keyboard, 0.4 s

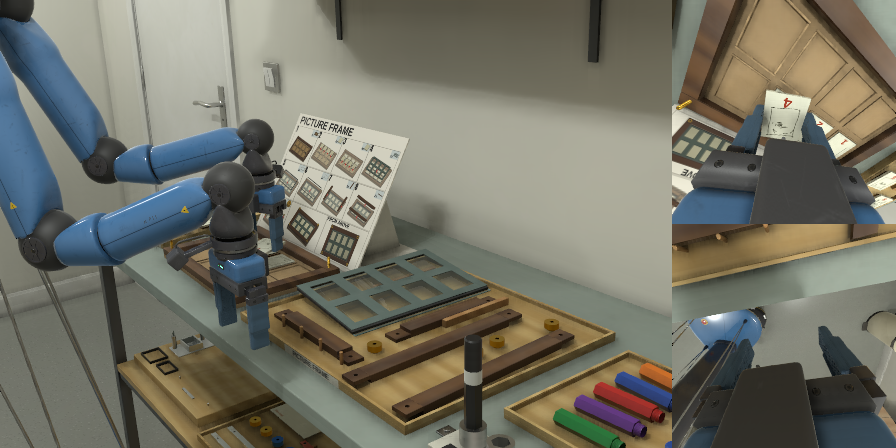R -171 529 1116, 0 100 0, 56 0 -83, 94. L -180 556 1580, 0 100 0, -85 0 52, 55. Base. Camera 1470, -2 31 95, 100 5 0

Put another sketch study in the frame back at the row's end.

L> d32 s29 e15 x6
